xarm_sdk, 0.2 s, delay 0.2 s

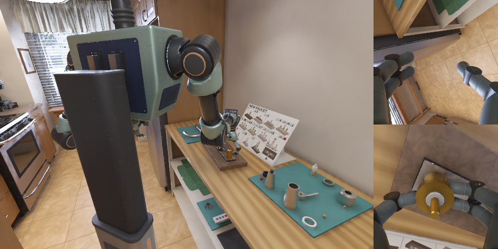R 517 -242 935, 0 0 -100, 40 92 0, 39, tips 0 -31 130, 12 25 130, -12 25 131. L 458 328 1030, 69 13 -72, -71 -8 -70, 60, tips 0 39 145, 12 -38 147, -12 -38 146. Base. Camera -434 -426 1498, 84 40 -37, 42 -91 -5
right.set_servo_cartesian([517.0, -242.3, 934.6, 179.9, -0.3, 156.6])
right.set_gripper_position(260)
right.move_thumb(0.0, -30.6, 130.0)
right.move_index(11.5, 24.8, 130.3)
right.move_middle(-11.5, 25.4, 130.6)
left.set_servo_cartesian([458.1, 327.8, 1029.6, -135.8, 1.9, -81.6])
left.set_gripper_position(406)
left.move_thumb(0.0, 39.1, 145.3)
left.move_index(11.5, -38.0, 146.8)
left.move_middle(-11.5, -38.4, 146.4)
base.move(0.0, 0.0, 0.0)

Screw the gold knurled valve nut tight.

right.set_servo_cartesian([517.7, -243.0, 933.7, 180.0, -0.2, 106.6])
right.set_gripper_position(160)
right.move_thumb(0.0, -22.4, 127.1)
right.move_index(11.5, 18.1, 128.2)
right.move_middle(-11.5, 17.6, 128.5)
left.set_servo_cartesian([458.3, 327.7, 1029.6, -135.8, 1.9, -81.6])
left.move_thumb(0.0, 39.4, 145.3)
left.move_index(11.5, -38.3, 146.7)
left.move_middle(-11.5, -38.3, 146.4)
base.move(0.1, 0.0, 0.0)
